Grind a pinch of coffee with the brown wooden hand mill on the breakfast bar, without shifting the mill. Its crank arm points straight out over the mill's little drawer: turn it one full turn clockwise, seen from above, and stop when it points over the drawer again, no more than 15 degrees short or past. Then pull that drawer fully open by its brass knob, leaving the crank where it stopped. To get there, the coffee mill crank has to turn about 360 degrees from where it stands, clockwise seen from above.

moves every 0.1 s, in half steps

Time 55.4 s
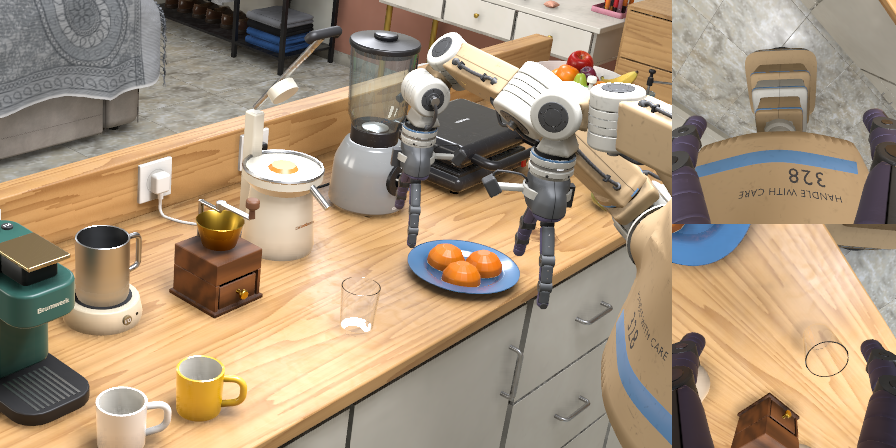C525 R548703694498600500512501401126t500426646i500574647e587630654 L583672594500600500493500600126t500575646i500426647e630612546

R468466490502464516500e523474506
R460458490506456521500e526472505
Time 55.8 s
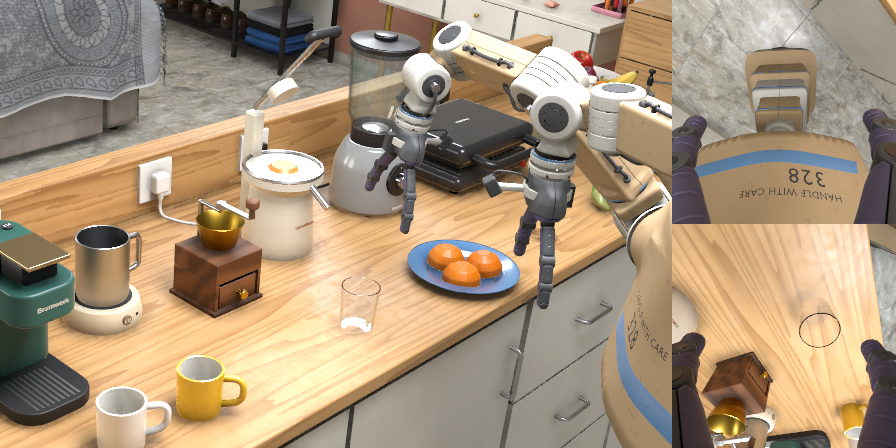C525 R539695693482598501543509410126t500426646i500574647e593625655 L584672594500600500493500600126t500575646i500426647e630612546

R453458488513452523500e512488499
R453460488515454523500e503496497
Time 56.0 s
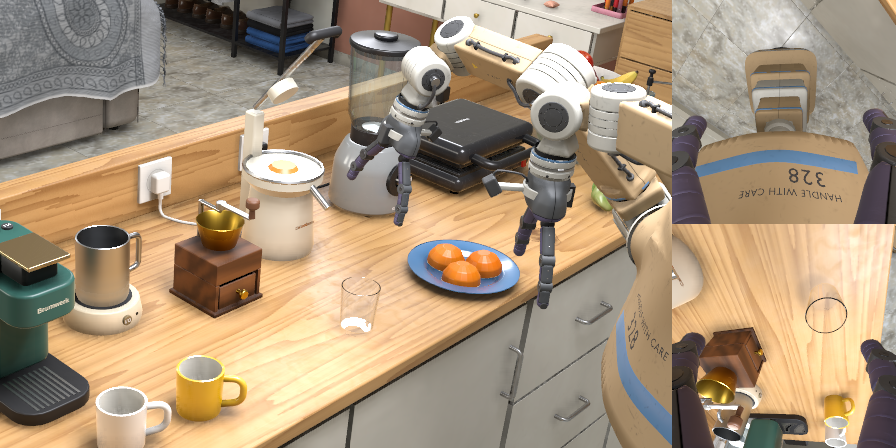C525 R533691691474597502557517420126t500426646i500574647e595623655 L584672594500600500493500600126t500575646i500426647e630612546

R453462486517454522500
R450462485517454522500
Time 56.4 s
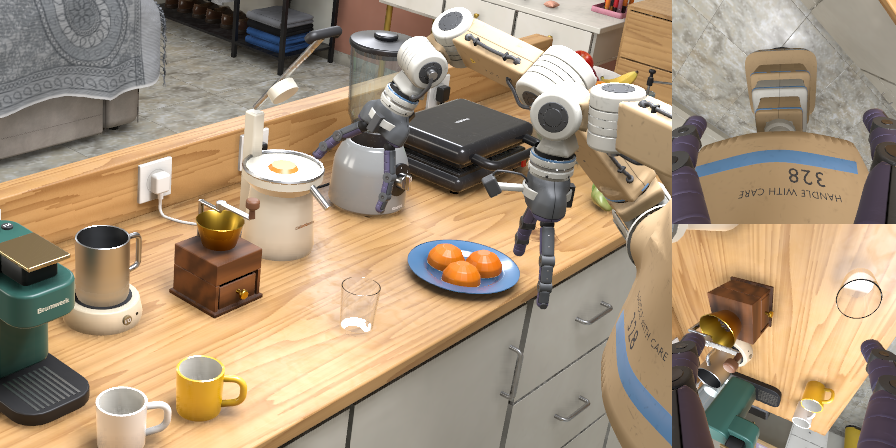C525 R521683689458591503576537446126t500426646i500574647e594623653 L583672594500600500493500600126t500575646i500426647e630612546

R448468485523458523500
R446468484525456524500
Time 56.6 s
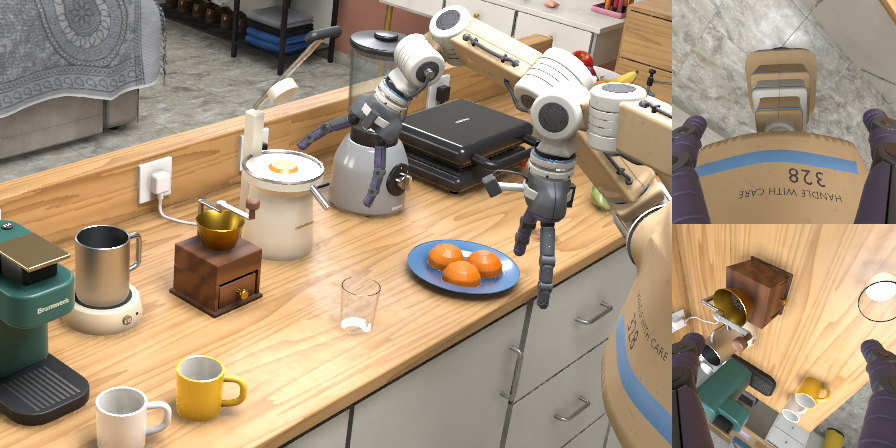C525 R515680687451587503580547463126t500426646i500574647e594624652 L584672594500600500493500600126t500575646i500426647e630612546

R446470484527458523500
R446472486529460523500
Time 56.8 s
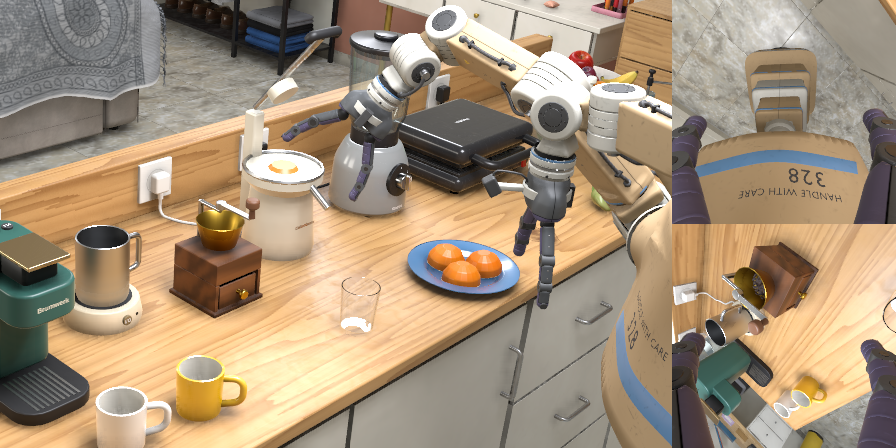C525 R509677686443582504580556480126t500426646i500574647e593625651 L583672594500600500493500600126t500575646i500426647e630612546

R446476486531462522500
R444476485533462522500
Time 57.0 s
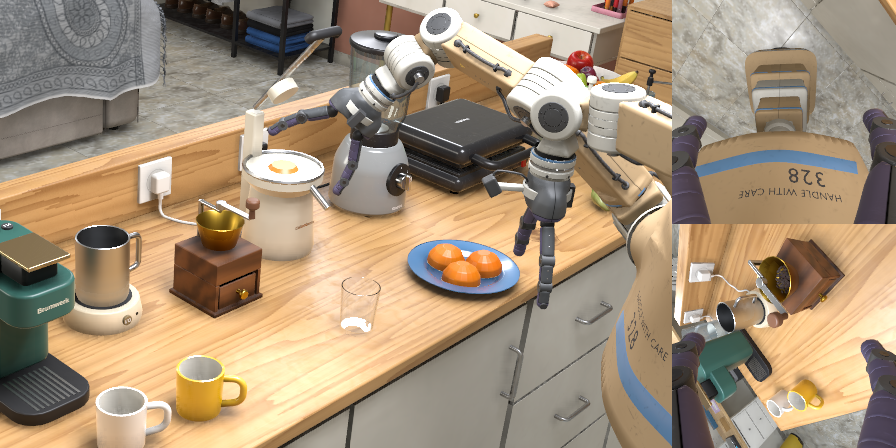C525 R502675685436577504577564499126t500426646i500574647e591627650 L583672594500600500493500600126t500575646i500426647e630612546

R444480485533464522500
R442484487535466521500
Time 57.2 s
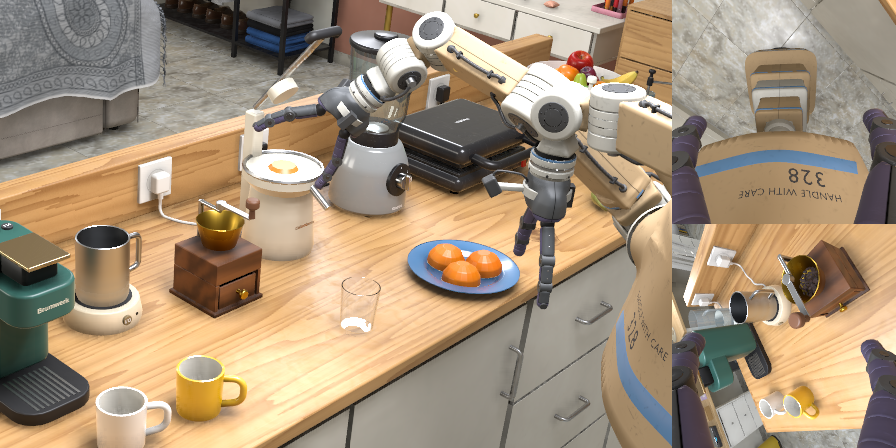C525 R496673683430572504571568517126t500426646i500574647e589629649 L583672594500600500493500600126t500575646i500426647e630612546

R444490493535470521500
R446496494533472520500
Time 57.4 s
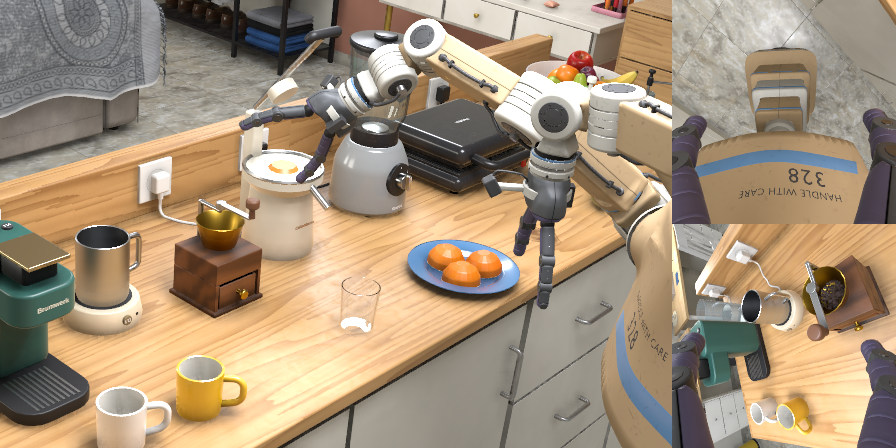C525 R489672682425566505563570534126t500426646i500574647e587632648 L583672594500600500493500600126t500575646i500426647e630612546

R456502500520482513500
R462508506510492507500 L503498497
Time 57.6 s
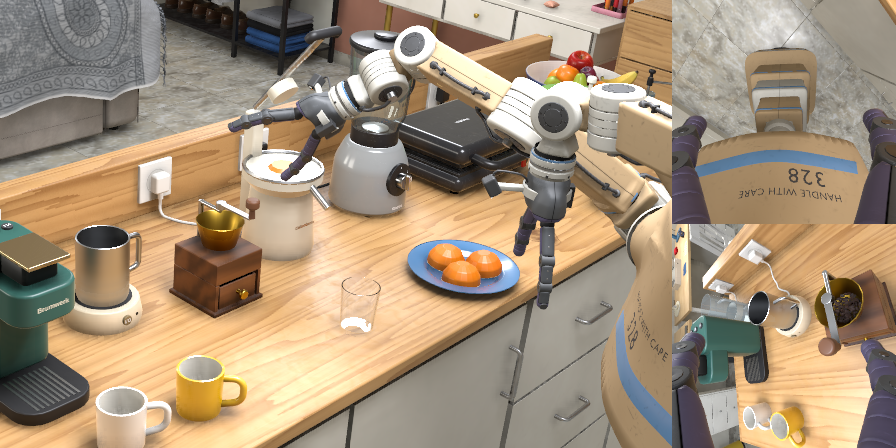C525 R485673682423563505559569541126t500426646i500574647e585635649 L583672594500600500493500600126t500575646i500426647e630612546

R479506506504498505500
hold
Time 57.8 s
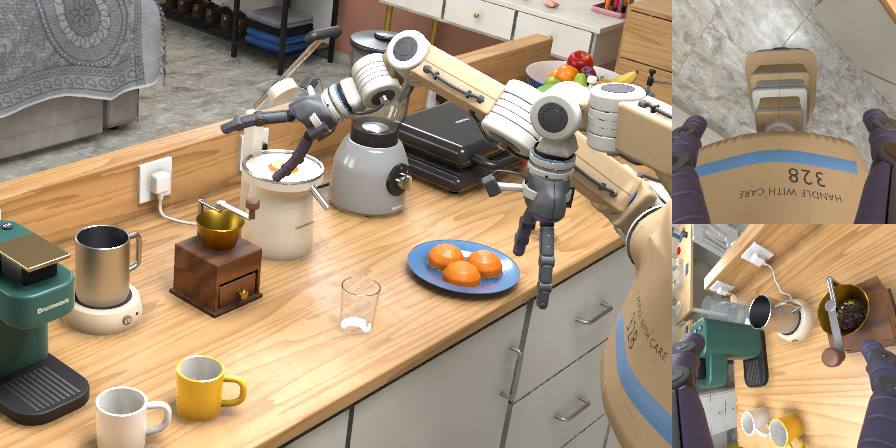C525 R482674684421562505557570543126t500426646i500574647e583637651 L583672594500600500493500600126t500575646i500426647e631612546

hold
hold
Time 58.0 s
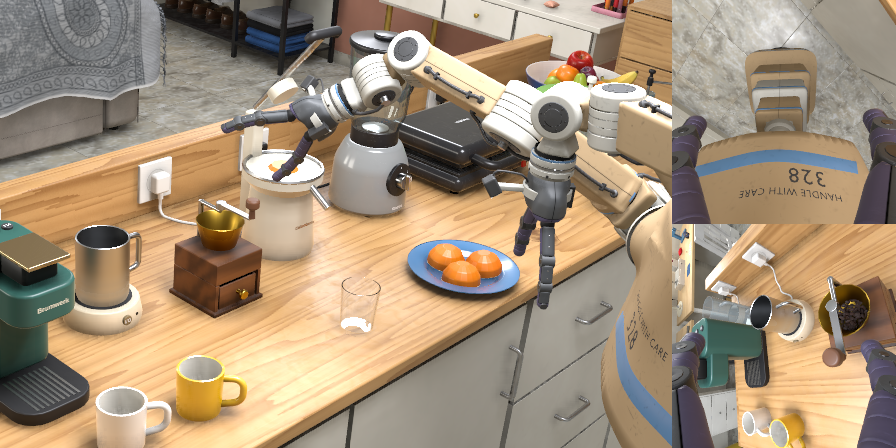C525 R482674683421561505557570543126t500426646i500574647e583637650 L583672594500600500493500600126t500575646i500426647e631612546

hold
hold
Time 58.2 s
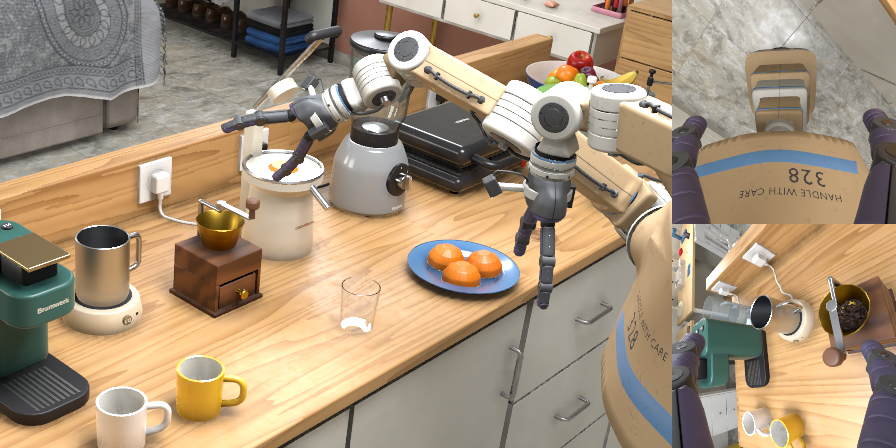C525 R482674683421561505557570543126t500426646i500574647e583637650 L584672594500600500493500600126t500575646i500426647e631612546

R504496499
R505494496
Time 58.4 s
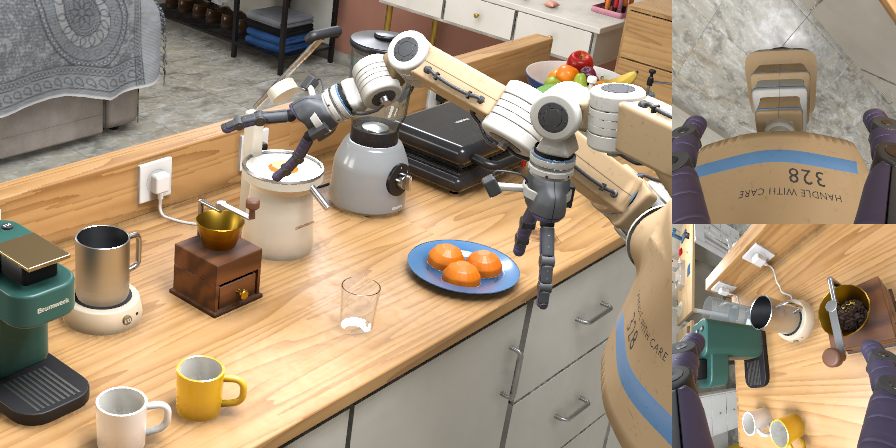C525 R482674684421561505557570543126t500426646i500574647e583637650 L583672594500600500493500600126t500575646i500426647e630612546

hold
hold
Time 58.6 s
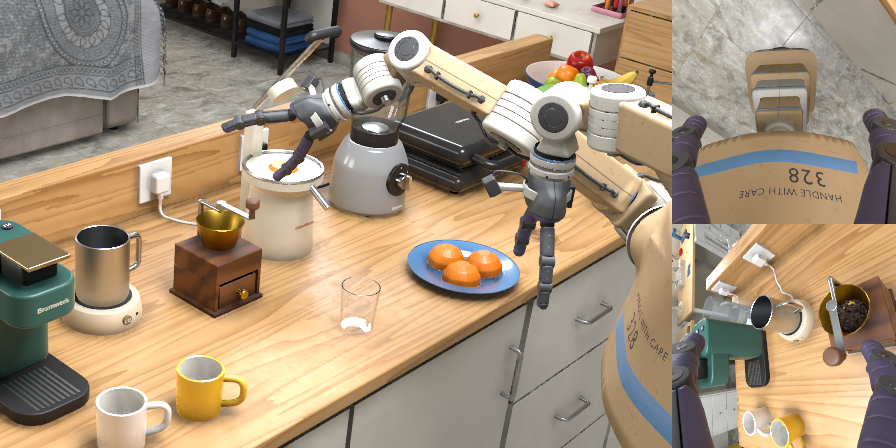C525 R482673683421561505557570543126t500426646i500574647e583636650 L583672594500600500493500600126t500575646i500426647e630612546

hold
hold
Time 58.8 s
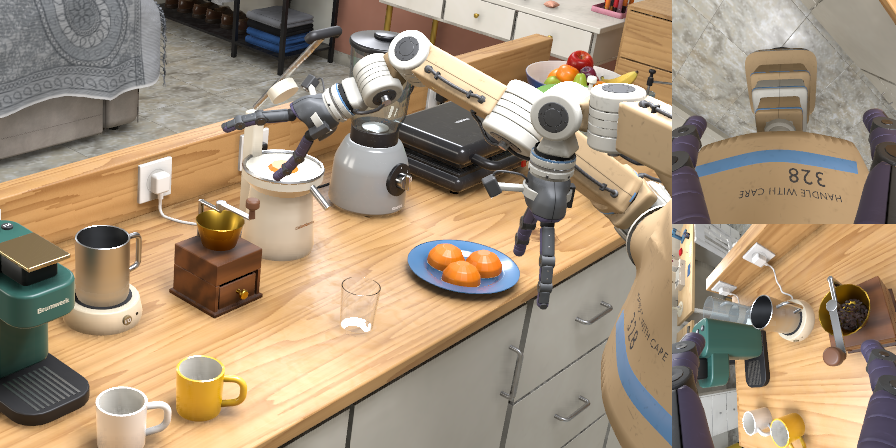C525 R482673683421561505557570543126t500426646i500574647e583636650 L583672594500600500493500600126t500575646i500426647e630612546

Re490514503
R504496499e481528499
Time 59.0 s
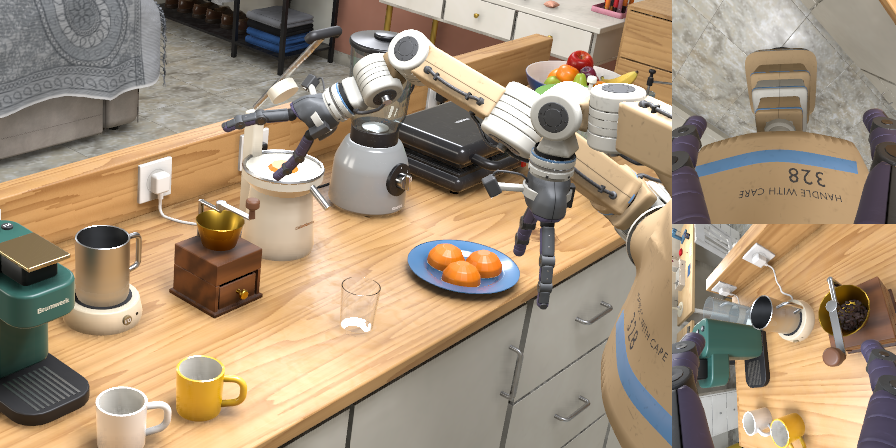C525 R482673683421561505557570543126t500426646i500574647e583637650 L584672594500600500493500600126t500575646i500426647e630612546

Re477540498
Re475542501
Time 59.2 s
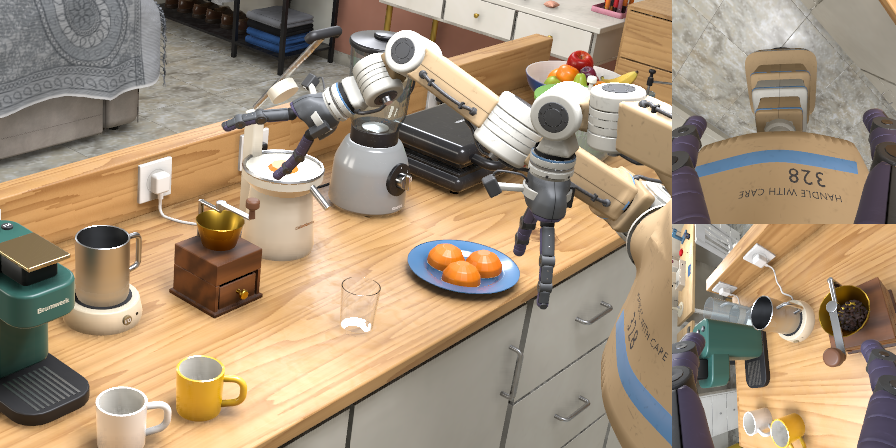C525 R482673684421561505557570543126t500426646i500574647e581641649 L583672594500600500493500600126t500575646i500426647e630612546

Re478542504
Re479538508
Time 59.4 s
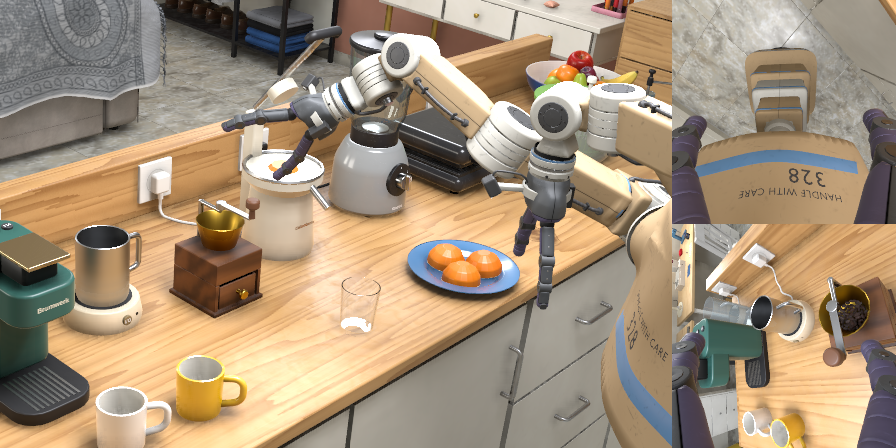C525 R482673683421561505557570543126t500426646i500574647e579645649 L583672594500600500493500600126t500575646i500426647e630612546

Re482538509
Re482538511
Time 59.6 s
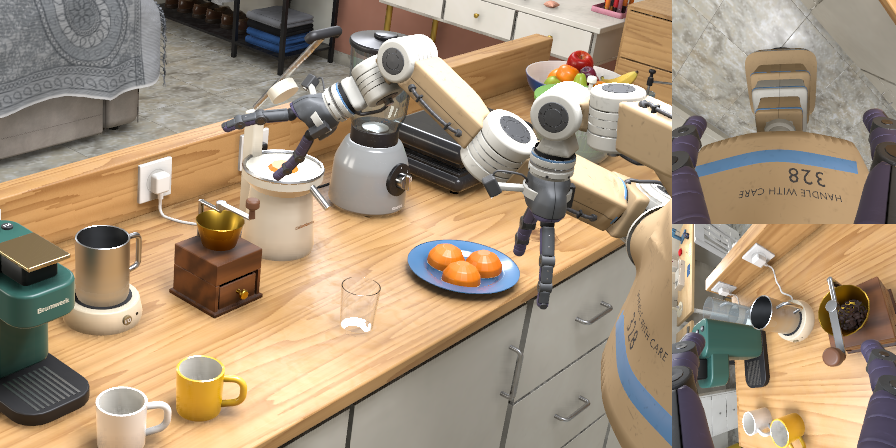C525 R482673683421561505557570543126t500426646i500574647e577649650 L583672594500600500493500600126t500575646i500426647e631612546

Re483538513
Re483538515
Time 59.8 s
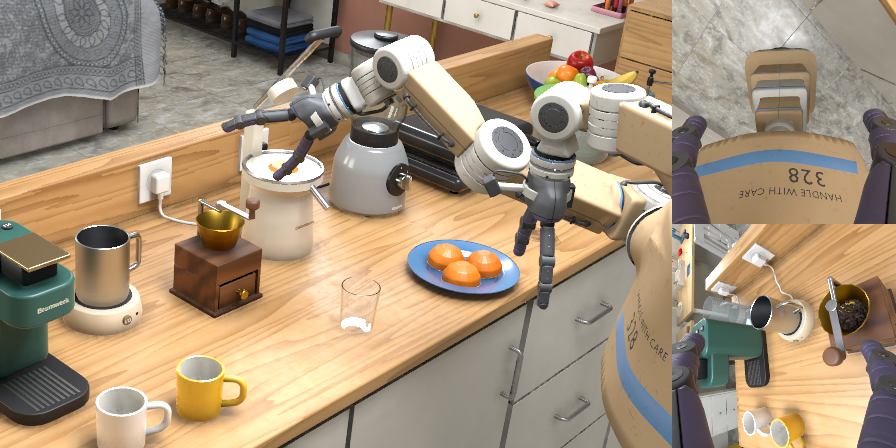C525 R482673683421562505557570543126t500426646i500574647e575653650 L583672594500600500493500600126t500575646i500426647e631612546

Re485536514
Re489536513
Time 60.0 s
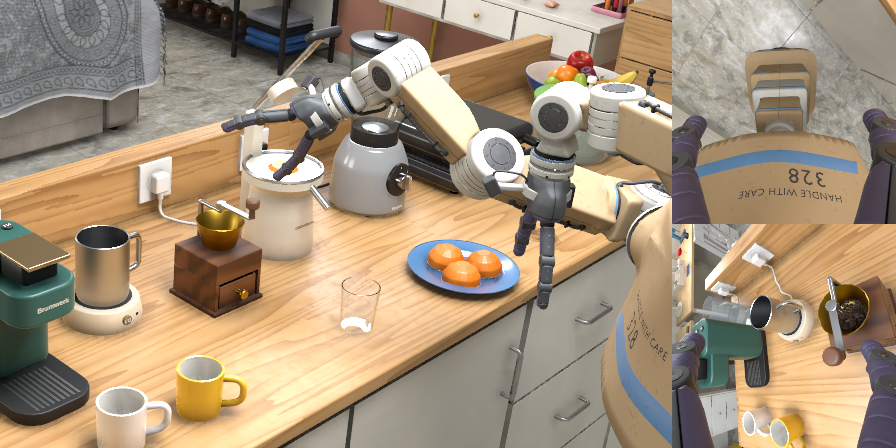C525 R482673683421562505558570543126t500426646i500574647e574657652 L583672594500600500493500600126t500575646i500426647e631612546

Re488538518
Re489540520
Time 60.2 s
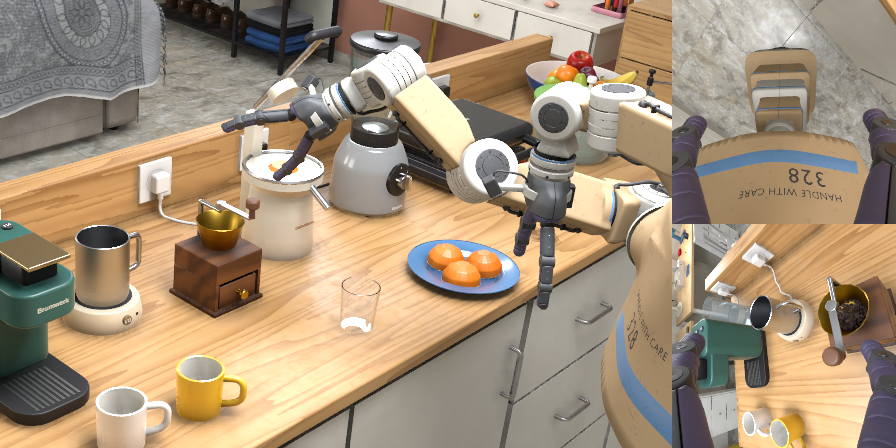C525 R482674683421562505558570543126t500426646i500574647e572661653 L583672594500600500493500600126t500575646i500426647e631612546

Re489540522
Re490540524
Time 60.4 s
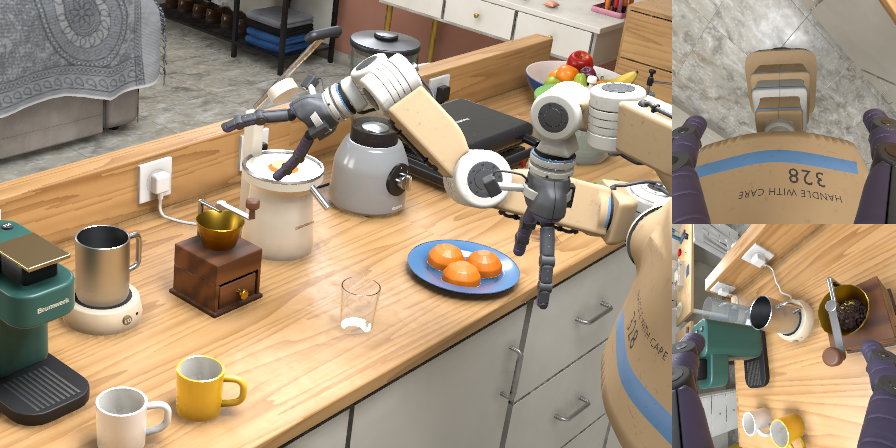C525 R482674683421562505558570543126t500426646i500574647e571665655 L583672594500600500493500600126t500575646i500426647e630612546

Re492544525
Re494550529
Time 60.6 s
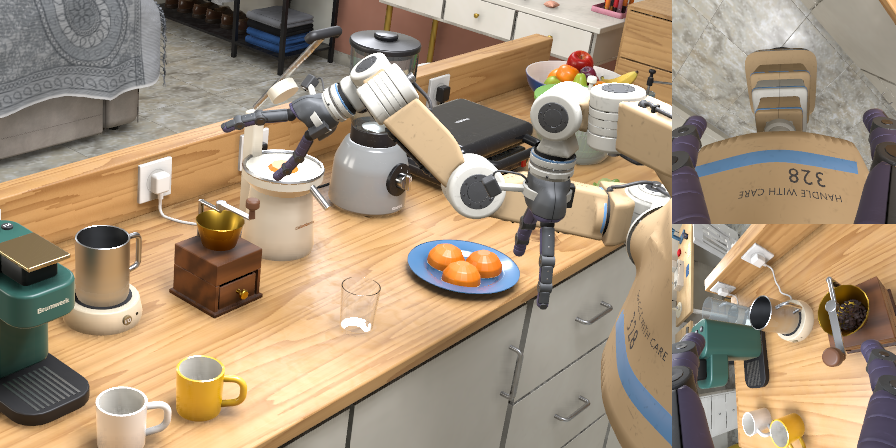C525 R482673683421562506558570543126t500426646i500574647e571669658 L583672594500600500493500600126t500575646i500426647e630612546

Re497548528 Le497506503
Re500536523
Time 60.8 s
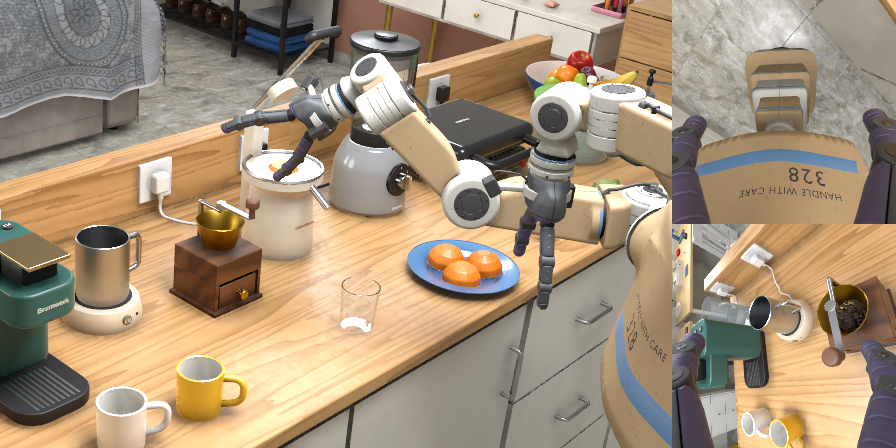C525 R482674683422562506558570543126t500426646i500574647e570674661 L583672594500600500493500600126t500575646i500426647e631612546

R505494496
hold
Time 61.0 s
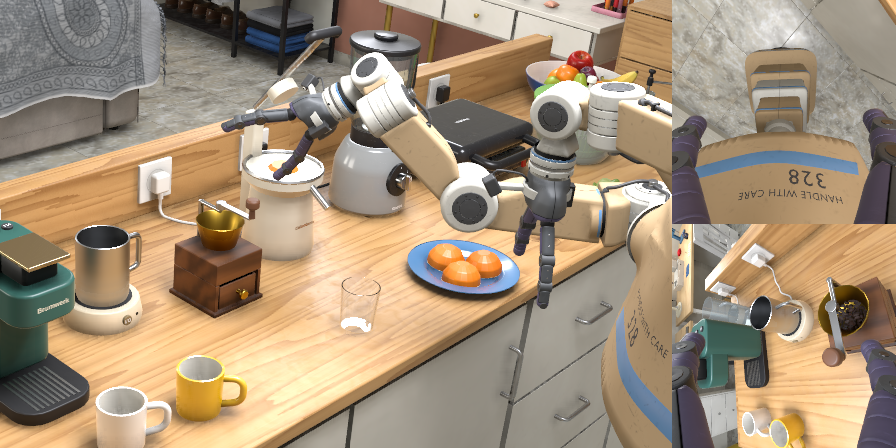C525 R482674683421562505558570543126t500426646i500574647e570676663 L584672594500600500493500600126t500575646i500426647e630611545

hold
hold
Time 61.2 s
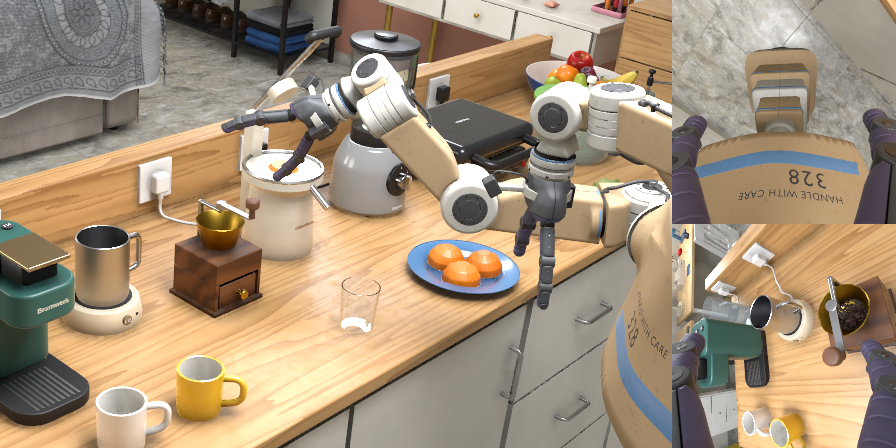C525 R482674683421561505557570543126t500426646i500574647e570677663 L583672594500600500493500600126t500575646i500426647e630611545

R495522495502502508500
R487546491504502513500
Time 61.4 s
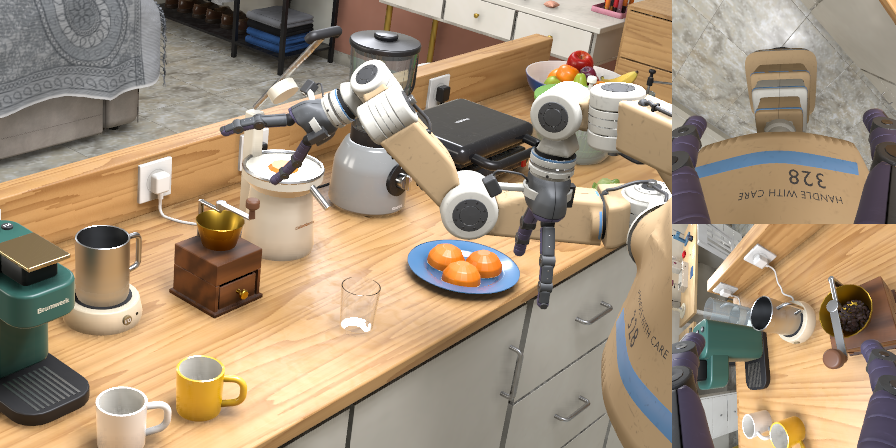C525 R481677683419559506555572543126t500426646i500574647e570679662 L584672594500600500493500600126t500575646i500426647e630611545

R488548479503502512500
R493530467503500510500
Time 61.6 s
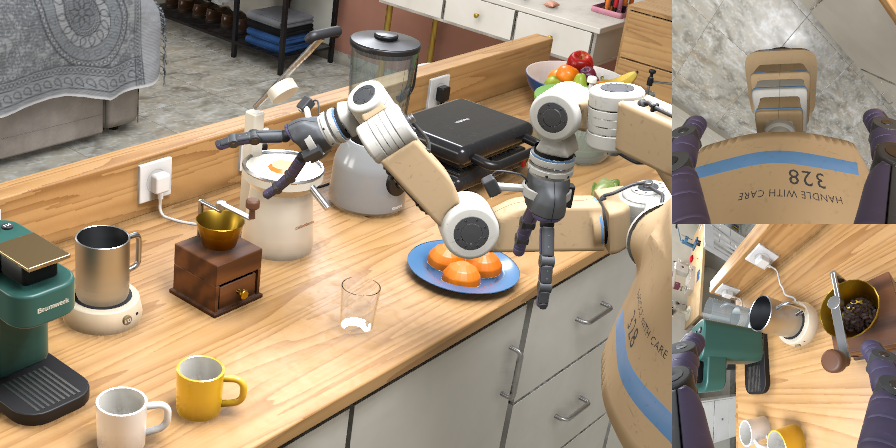C525 R479682680417555507552573543126t500426646i500574647e571686658 L583672594500600500493500600126t500575646i500426647e630611545

R494512458502498508500
R491500455503498510500
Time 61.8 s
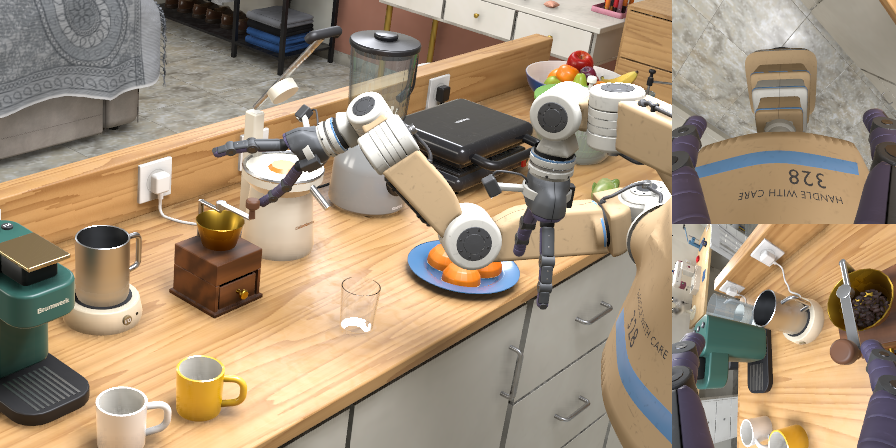C525 R478683676415553506550574544126t500426646i500574647e572689654 L583672594500600500493500600126t500575646i500426647e630611545

R482496451501498512500
R472494452502498516500
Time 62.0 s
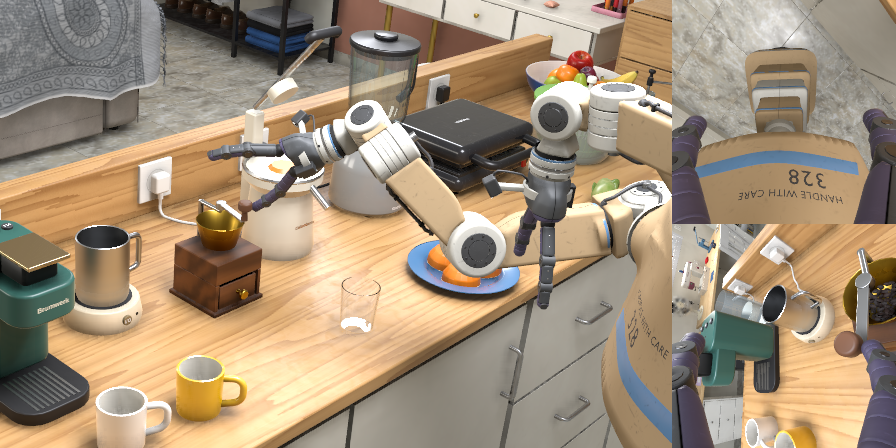C525 R476683671413549506546577545126t500426646i500574646e573690649 L584672594500600500493500600126t500575646i500426647e630611545

R463494456503500520500
R454494463505500524500
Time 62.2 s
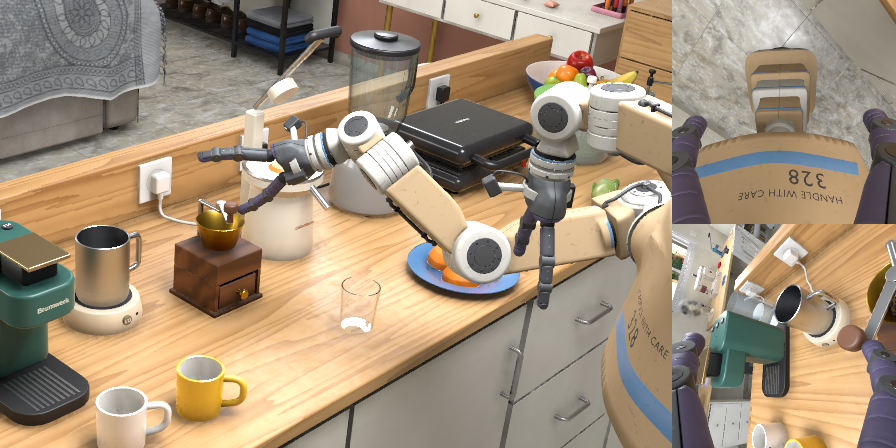C525 R471682667410543506540579546126t500426646i500575646e574691644 L583672594500600500493500600126t500575646i500426647e630611545

R449496475503500526500
R446496486504500528500
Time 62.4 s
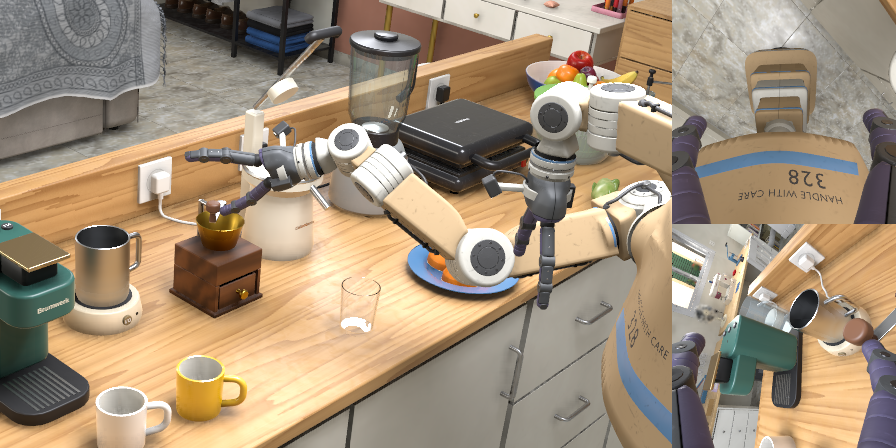C525 R465682665406534507533582547126t500426646i500575646e575692641 L583672594500600500493500600126t500575646i500426647e630611546

R446496501504500528500
R447496513504502530500
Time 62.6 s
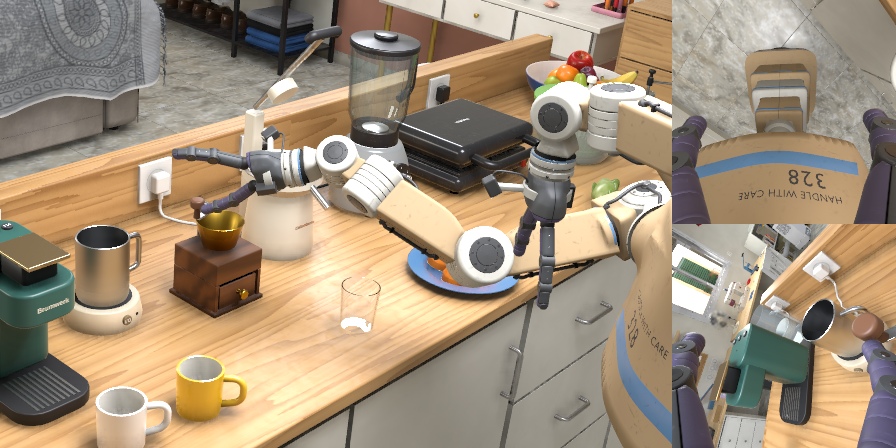C525 R458682665403525507525584548126t500426646i500575646e575692641 L583672594500600500493500600126t500575646i500426647e630611546

R456496529506504529500
R465498539506504527500
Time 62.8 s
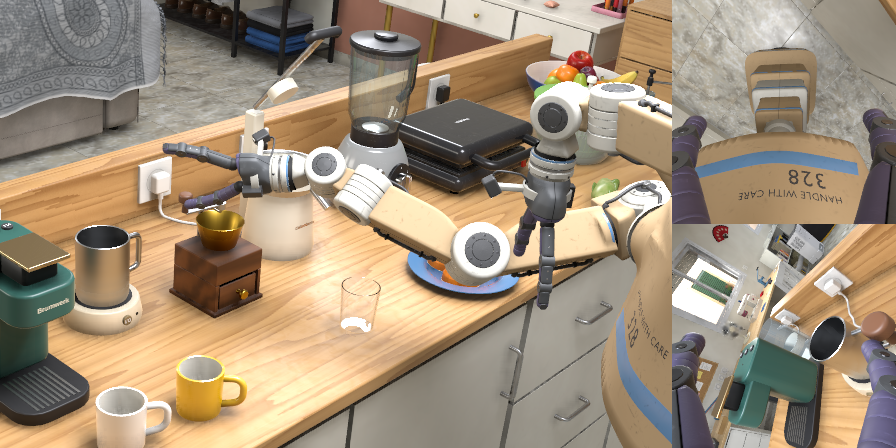C525 R453682669402515510518585549126t500426646i500574646e574692644 L583672594500600500493500600126t500575646i500426647e630611546

R474498547505504526500
R484498552506504523500
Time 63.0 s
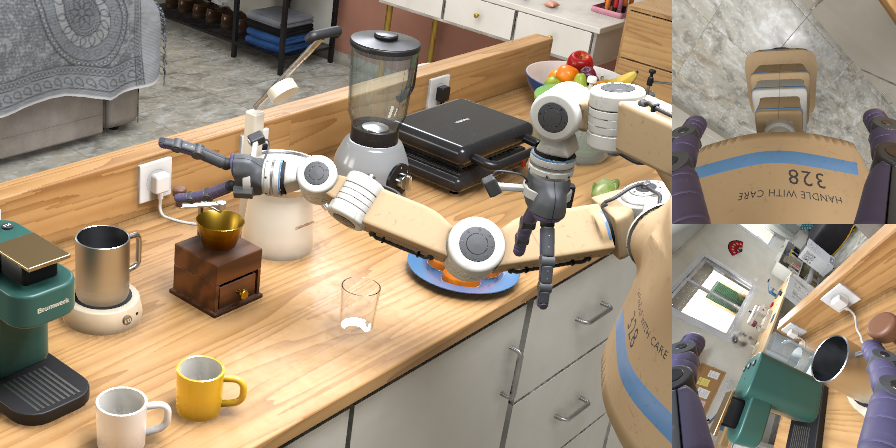C525 R450681674401506511511586551126t500426646i500574647e573692649 L583672594500600500493500600126t500575646i500426647e630611545

R492498554505504519500
R499498554504504515500
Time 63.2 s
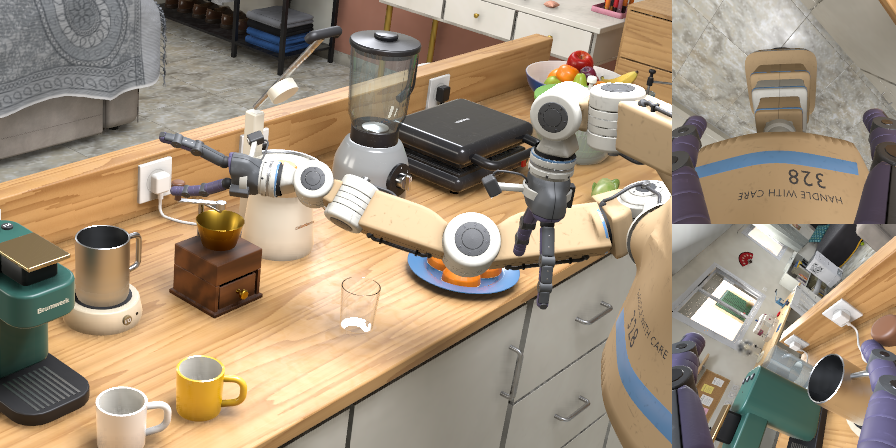C525 R449682680401500513506585552126t500426646i500574647e573693654 L583672594500600500493500600126t500575646i500426647e630611545

R506496550503504510500
R510494549501504504500
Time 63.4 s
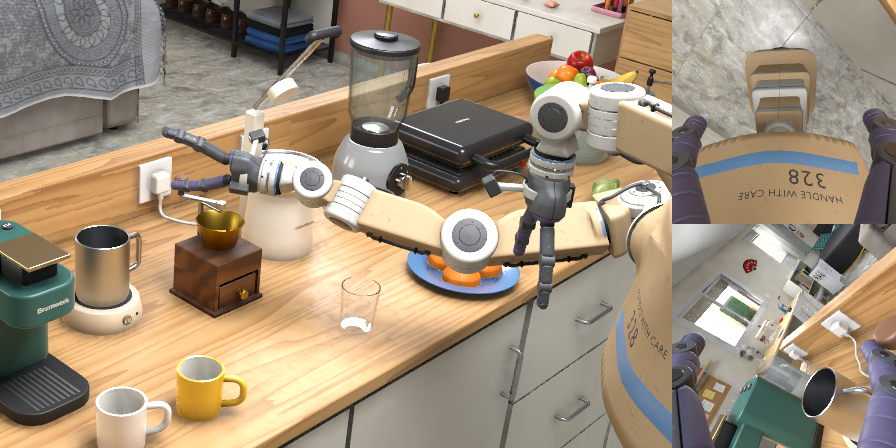C525 R449681685401497514505585552126t500426646i500574647e572693657 L583672594500600500493500600126t500575646i500426647e630611545

R511494547498506499500
R512492542496504495500
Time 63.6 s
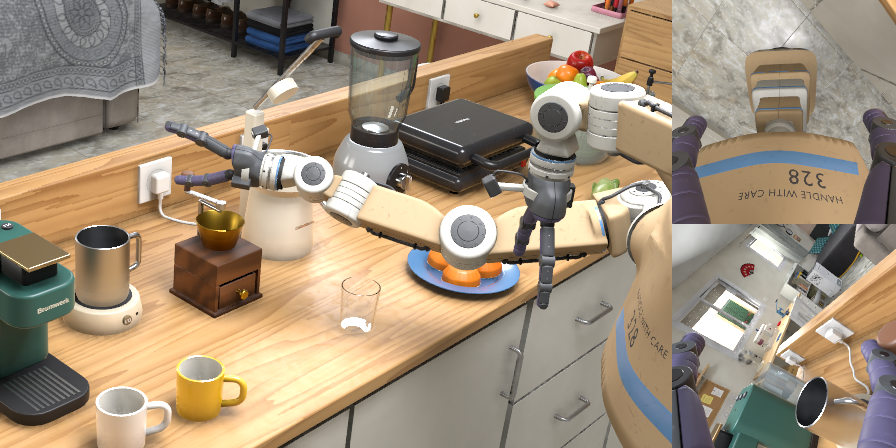C525 R449681690401497516506585552126t500426646i500574647e572693660 L583672594500600500493500600126t500575646i500426647e630611545

R511492539497504488500
R511492539496504485500
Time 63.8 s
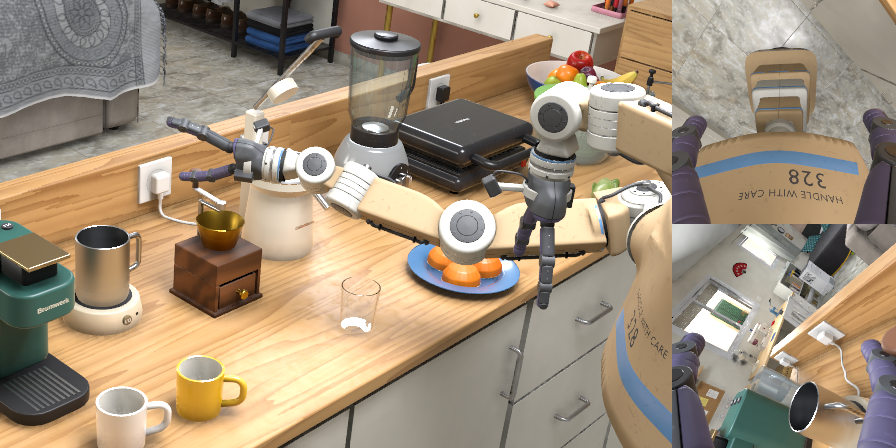C525 R450681695402503518511586550126t500426646i500574647e572691661 L583672594500600500493500600126t500575646i500426647e630611545

R514492535493504481500
R519492536492504477500e495472526
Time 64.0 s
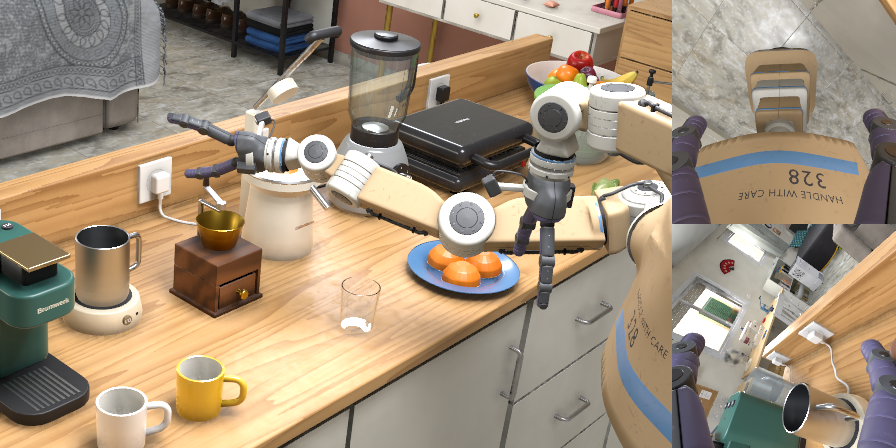C525 R451681699402510519518586547126t500426646i500574647e571689663 L583672594500600500493500600126t500575646i500426647e630611545

R524490533493504475500e496470524
R529494529493502475500e497468518
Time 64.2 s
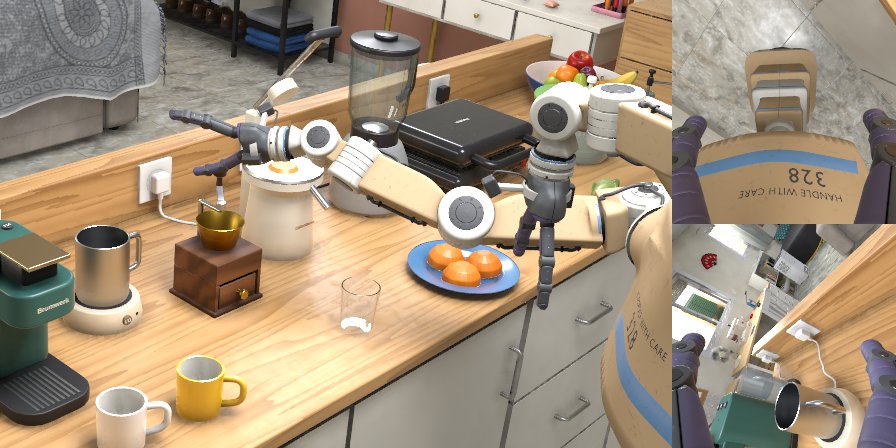C525 R453681702403518520525586545126t500426646i500574647e571687665 L583672594500600500493500600126t500575646i500426647e631612545

R536492523491502476500e497470513
R540498518490500474500e499474513
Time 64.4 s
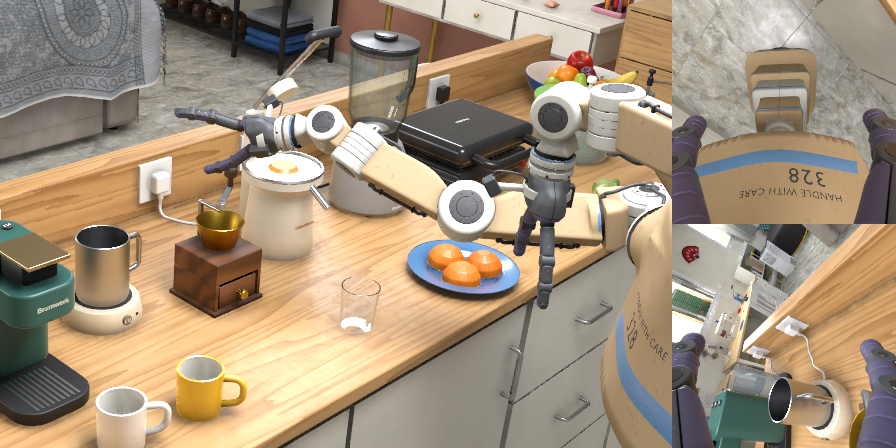C525 R457681706406529519534584541126t500426646i500573647e571684666 L583672594500600500493500600126t500575646i500426647e631612545

R549498511492500473500
R554498501492498473500
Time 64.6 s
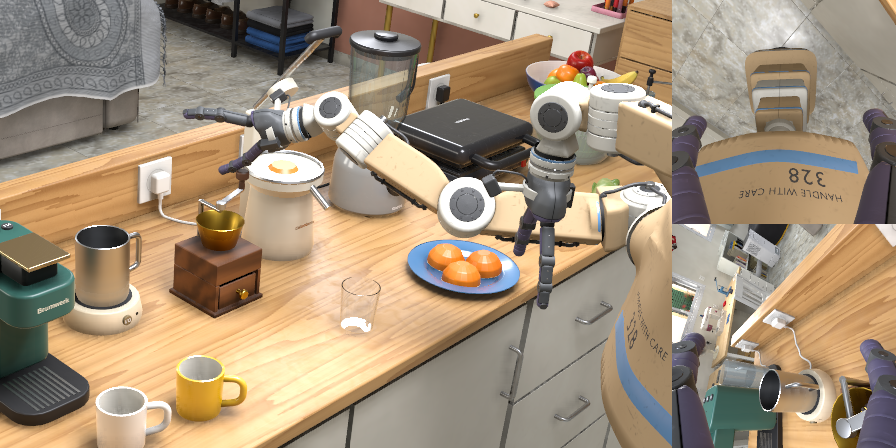C525 R462681707409538518542582539126t500426646i500573647e571683666 L583672594500600500493500600126t500575646i500426647e631612545

R558500484493496475500
R558500471495494476500
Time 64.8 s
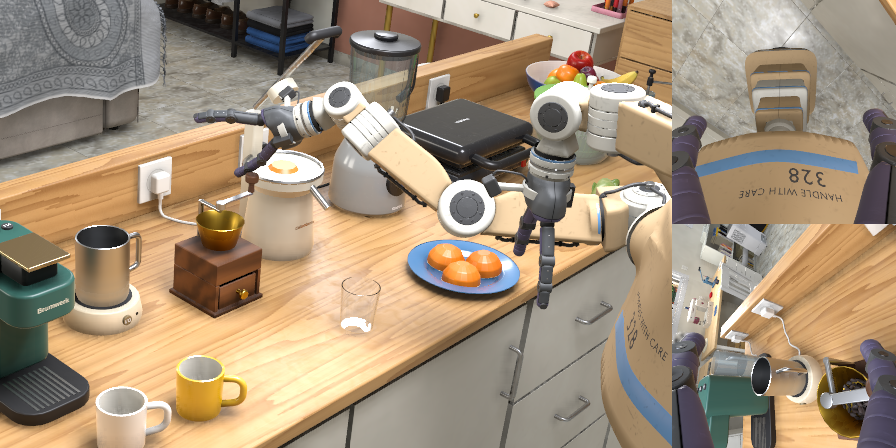C525 R468682705413546515548579538126t500426646i500573647e571683666 L583672594500600500493500600126t500575646i500426647e631612545

R553500454497492480500
R545500446497492482500
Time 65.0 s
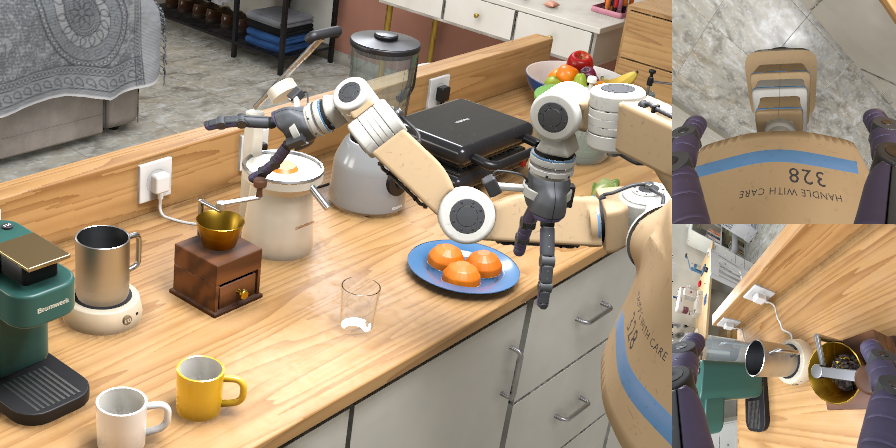C525 R473682700415552512552576539126t500426646i500573647e571685664 L583672594500600500493500600126t500575646i500426647e631612545

R538502435498492486500
R530502429502492491500
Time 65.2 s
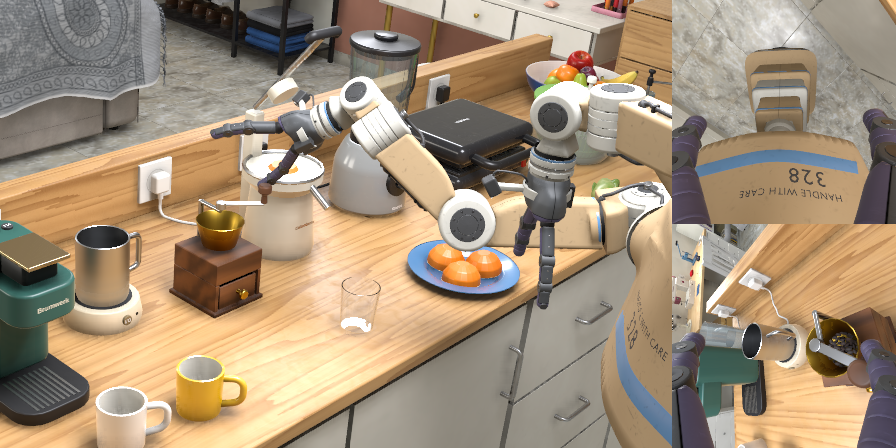C525 R477683693417555510554574540126t500426646i500574647e571686663 L583672594500600500493500600126t500575646i500426647e631612545

R523500425501492496500
R515498429502494499500
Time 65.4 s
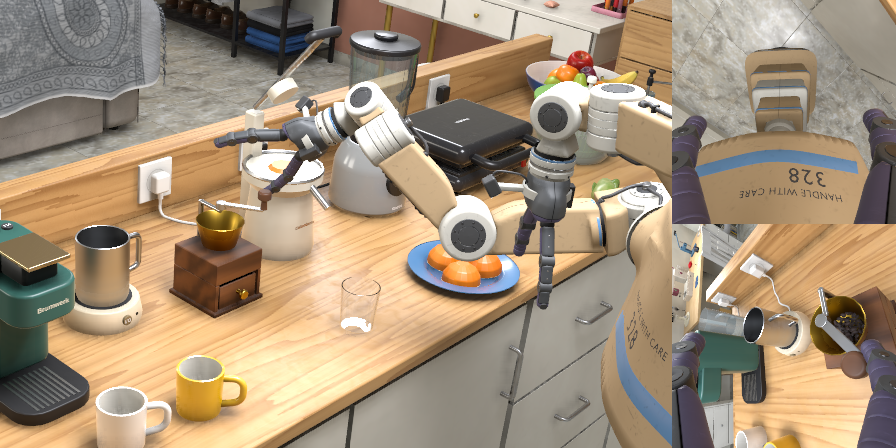C525 R479683686417556508553573542126t500426646i500574647e571689661 L583672594500600500493500600126t500575646i500426647e631612545

R507496438501496502500e503520482
R502496449501496504500e503516482
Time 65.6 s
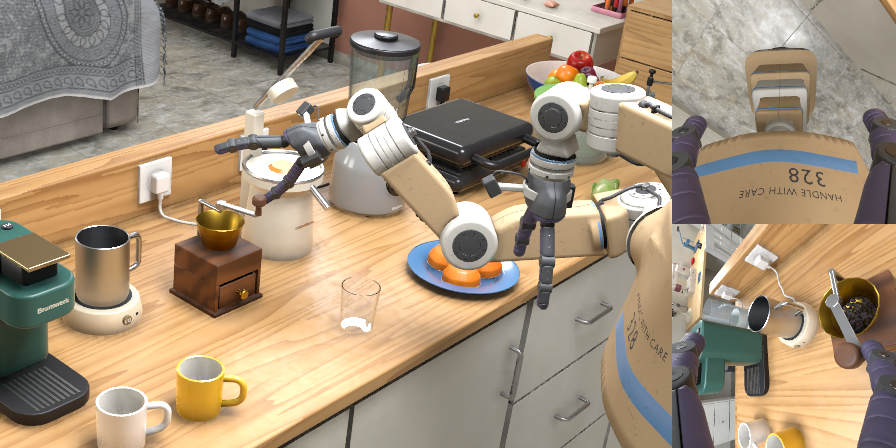C525 R479683680417555507552574543126t500426646i500574647e572692660 L583672594500600500493500600126t500575646i500426647e631612545

R497496461502496506500e503510474
R498496471502498506500
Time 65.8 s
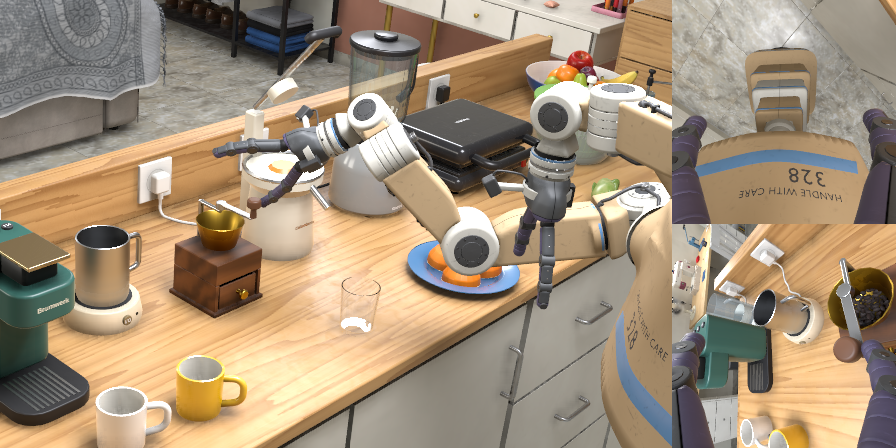C525 R478683676415553506550574544126t500426646i500574647e572693657 L583672594500600500493500600126t500575646i500426647e631612546

R510492485
R524492495
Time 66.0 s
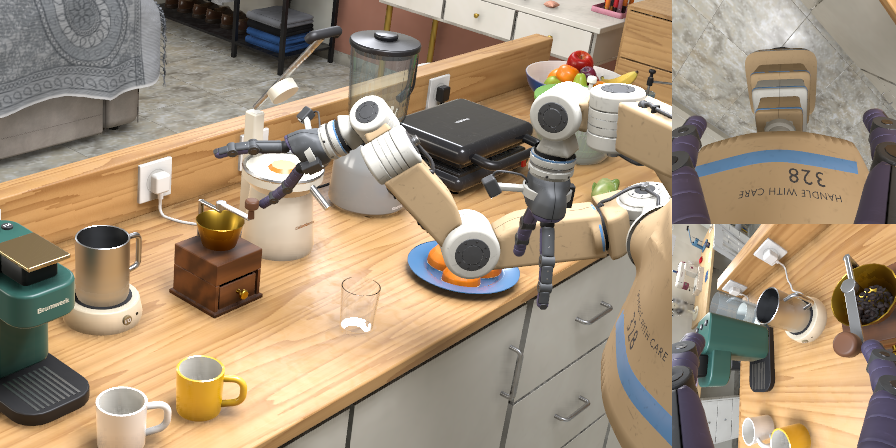C525 R480682675415552507549575544126t500426646i500574647e572694656 L583672594500600500493500600126t500575646i500426647e631612546

R521494500
hold
